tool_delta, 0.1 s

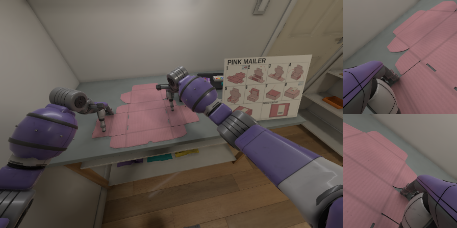R -5 431 508, 2 100 -9, -20 9 98, 96, tips 15 -12 123, 21 106 124, 4 108 125, -13 107 122. L -316 431 373, 1 100 -9, 11 -9 -99, 96, tips 15 12 123, 21 -106 124, 4 -109 125, -13 -107 122. Base. Head -11 46. Camera 1230, 0 72 70, 100 0 0

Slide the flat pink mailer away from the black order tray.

R500499502501500500500t500500500i500499500m500497501r500500500 L500502502499500500500i500501500m500505501 B477500498
